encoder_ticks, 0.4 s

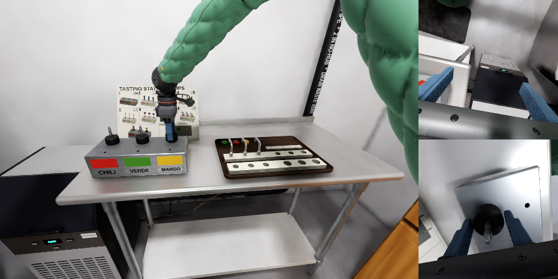R joints 144 -2 -146 94 -22 56 135, 752 83 1062, 0 0 -100, -100 5 0, 52. L joints 17 114 6 121 122 -98 31, 485 515 1201, 0 0 -100, 0 100 0, 110. Torso joints 555. Base. Head -6 27. Camera 149 -3 1343, 88 -10 -46, -10 -99 1
3685,2028,391,3116,1797,2685,3586,52,2246,3340,2120,3428,3436,935,2403,110,555,0,0,2048,1979,2356

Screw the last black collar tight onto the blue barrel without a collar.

3675,2041,408,3116,1770,2692,3523,58,2248,3340,2120,3429,3436,934,2403,110,555,0,0,2048,1981,2356
